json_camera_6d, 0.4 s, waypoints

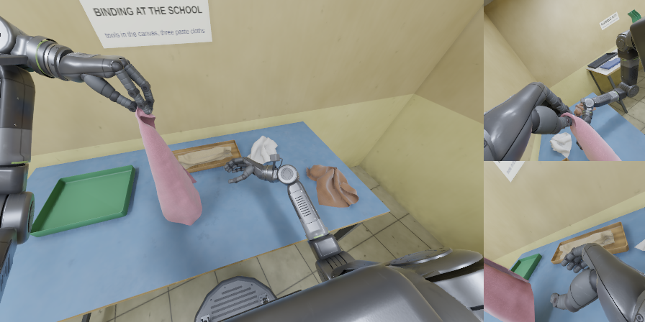R -49 49 642, -91 41 5, -28 -70 66, 54, tips 15 12 124, 21 81 125, 4 81 125, -12 82 122, -28 84 109. L -212 -113 356, 50 63 59, -86 45 25, 0, tips 14 -40 126, 21 -53 126, 3 -51 126, -12 -47 121, -28 -49 109. Base. Camera 664, 0 -69 -73
{"right": {"position": [-0.049, 0.049, 0.642], "rotation": [-0.301, -0.591, -0.749, -0.277, -0.697, 0.661], "gripper": 0.054, "thumb": [0.015, 0.012, 0.124], "index": [0.021, 0.081, 0.125], "middle": [0.004, 0.081, 0.125], "ring": [-0.012, 0.082, 0.122], "little": [-0.028, 0.084, 0.109]}, "left": {"position": [-0.212, -0.113, 0.356], "rotation": [0.104, 0.630, -0.770, -0.858, 0.448, 0.251], "gripper": 0.000, "thumb": [0.014, -0.040, 0.126], "index": [0.021, -0.053, 0.126], "middle": [0.003, -0.051, 0.126], "ring": [-0.012, -0.047, 0.121], "little": [-0.028, -0.049, 0.109]}, "base": [0.000, 0.000, 0.000]}

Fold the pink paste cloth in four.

{"right": {"position": [-0.120, 0.050, 0.621], "rotation": [-0.154, -0.643, -0.750, -0.277, -0.700, 0.658], "gripper": 0.036, "thumb": [0.015, 0.021, 0.124], "index": [0.021, 0.072, 0.125], "middle": [0.004, 0.071, 0.125], "ring": [-0.012, 0.069, 0.122], "little": [-0.028, 0.072, 0.109]}, "left": {"position": [-0.213, -0.113, 0.356], "rotation": [0.104, 0.630, -0.770, -0.858, 0.448, 0.251], "gripper": 0.000, "thumb": [0.017, -0.059, 0.119], "index": [0.020, -0.041, 0.122], "middle": [0.004, -0.046, 0.124], "ring": [-0.012, -0.047, 0.121], "little": [-0.028, -0.050, 0.109]}, "base": [0.000, 0.000, 0.000]}
